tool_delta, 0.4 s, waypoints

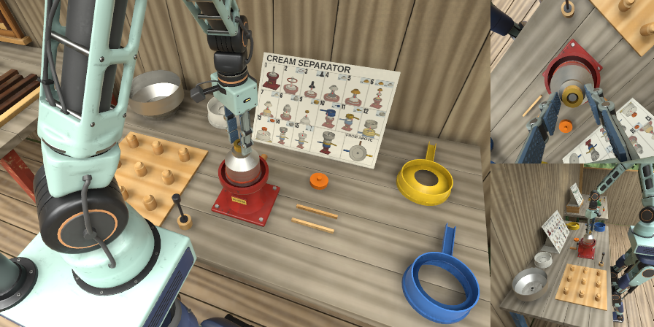R -53 577 611, 0 100 0, -58 0 82, 45. Base. Camera 815, -5 73 68, 100 7 0

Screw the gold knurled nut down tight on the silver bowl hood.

R500500500500500500475 B500500500
